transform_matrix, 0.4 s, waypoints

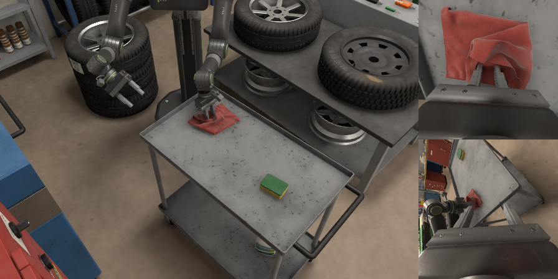R 641 -140 948, 30 73 -62, 26 -68 -68, 70. L 586 175 801, 6 11 -99, 71 -70 -4, 27. Camera 1772 280 2001, -65 -6 -76, -6 100 -3
right matrix: 0.919 0.262 0.295 0.641 -0.040 -0.682 0.731 -0.140 0.393 -0.683 -0.616 0.948; gripper: 0.070
left matrix: 0.703 0.708 0.062 0.586 0.700 -0.705 0.115 0.175 0.125 -0.037 -0.991 0.801; gripper: 0.027

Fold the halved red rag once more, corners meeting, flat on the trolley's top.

right matrix: 0.919 0.262 0.295 0.641 -0.040 -0.682 0.730 -0.140 0.392 -0.683 -0.616 0.948
left matrix: 0.703 0.708 0.062 0.580 0.700 -0.705 0.115 0.180 0.125 -0.037 -0.991 0.799; gripper: 0.040
